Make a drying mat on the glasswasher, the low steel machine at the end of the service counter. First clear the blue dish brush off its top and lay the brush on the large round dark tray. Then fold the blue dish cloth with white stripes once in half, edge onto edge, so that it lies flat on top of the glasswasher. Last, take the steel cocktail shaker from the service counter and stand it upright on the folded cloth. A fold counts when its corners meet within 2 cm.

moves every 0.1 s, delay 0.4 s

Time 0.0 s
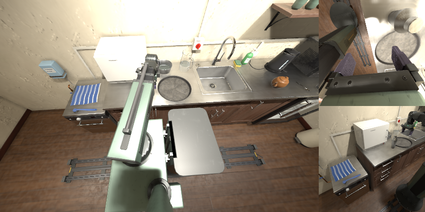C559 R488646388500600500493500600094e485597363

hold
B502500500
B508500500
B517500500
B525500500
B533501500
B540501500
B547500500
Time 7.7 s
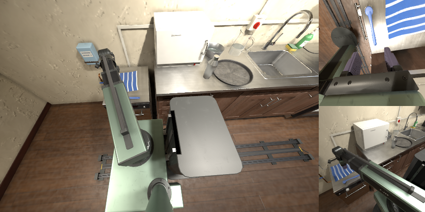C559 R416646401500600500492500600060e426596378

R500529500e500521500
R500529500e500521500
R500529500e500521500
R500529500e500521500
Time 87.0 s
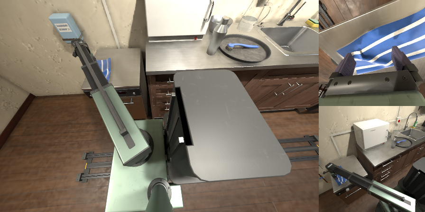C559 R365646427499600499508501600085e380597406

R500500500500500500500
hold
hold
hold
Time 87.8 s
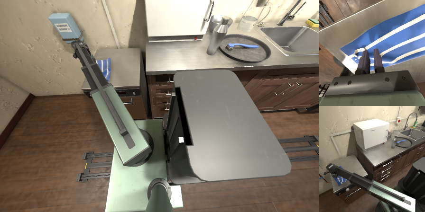C559 R366646425500600499509501600013e380597405

R500521499e501521499
R500521500e500521500
R500516500e500516500
hold
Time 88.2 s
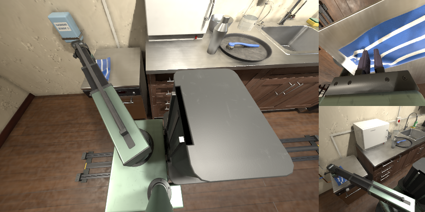C559 R366646425500600499509501600013e380596405

hold
hold
hold
hold
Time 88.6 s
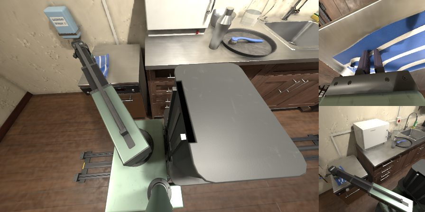C559 R366646425500600499509501600013e380597405

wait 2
R500501500
R500503500
R500503500
R500503500
R500502500
hold
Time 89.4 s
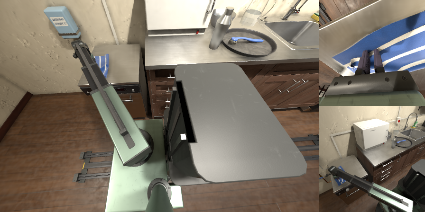C559 R366646425500600499509501600013e380598405

hold
hold
hold
hold
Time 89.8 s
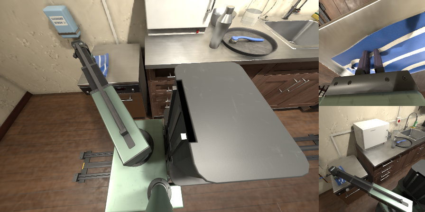C559 R366646425500600499509501600013e380597405

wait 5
R500500500500500500540
R500500500500500500540
R500500500500500500540
R500500500500500500540
R500500500500500500540
R500500501500500500540
R500500501500500500540
R500500500499500500528
hold
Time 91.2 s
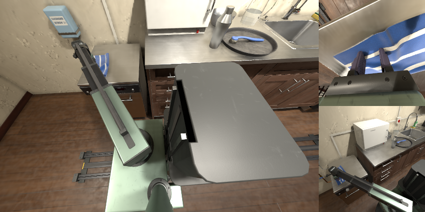C559 R366646425500600499509501600044e380597405

hold
R499500500500500500500
R499500496
R499501490
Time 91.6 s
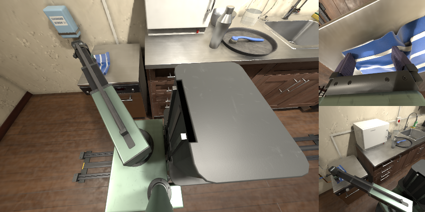C559 R366646425500600499509501600093e380597405

R499501487
R499500487
R498500487
R498500487
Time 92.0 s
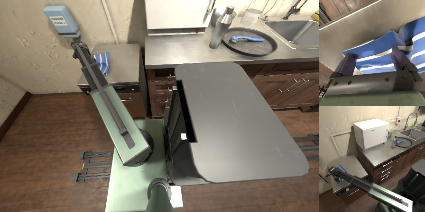C559 R366646423500600500509500600093e380597404

R498500487
R498500488
R499500493
hold
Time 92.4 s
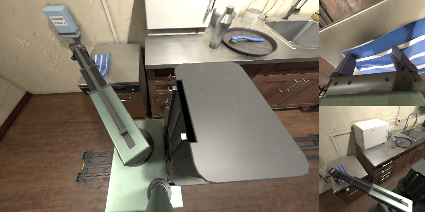C559 R365646418500600500509500600093e380597399

hold
R500500499
R500495499e500495500
R500487500e500487501
